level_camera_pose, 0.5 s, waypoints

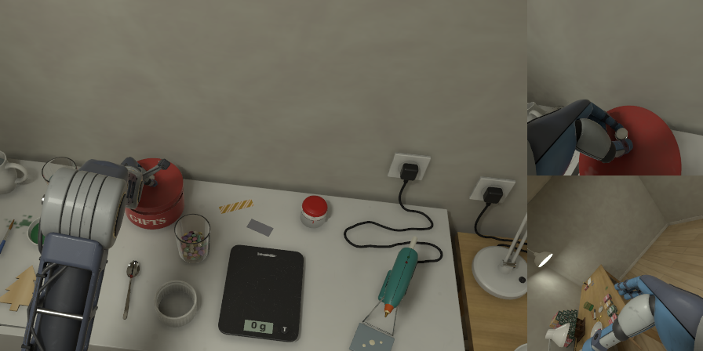R 118 729 14, 67 1 74, 70 32 -64, 81, tips 13 -10 103, 18 89 104, 3 90 105, -11 90 102. L -215 1020 820, 41 85 34, 64 0 -77, 8, tips 13 -22 104, 13 -48 105, 5 -37 54, -9 -35 48. Camera 1125, 4 77 63, 100 -5 0
R530682253567501574570532436081t500500500i500500500m500500500r500500500 L446755455541585534564500423008t500500500i500500500m500500500r500500500

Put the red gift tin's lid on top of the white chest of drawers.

L446750455541585534563500423000t502479493i504519491m500499499r500499499
